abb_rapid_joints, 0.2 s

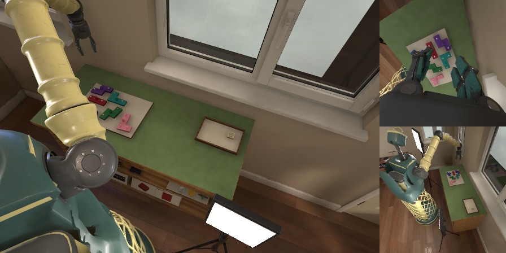R joints 124 -2 -18 77 21 -51 -23, 888 -350 335, 0 0 -100, 1 -100 0, 54. Torso joints 832. Base. Camera -308 -286 1200, 48 -31 -82, -47 -88 6
MoveAbsJ [124.2,-2.2,-18.2,76.9,21.1,-51.1,-23.1], vmax, fine, tool0;
g_MoveTo 54.2;
Set_torso [832.1];
Set_base [0.0,0.0,0.0];

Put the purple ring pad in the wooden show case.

MoveAbsJ [120.9,-1.4,-17.1,77.2,21.2,-47.2,-23.6], vmax, fine, tool0;
g_MoveTo 31.1;
Set_base [0.3,0.0,0.0];
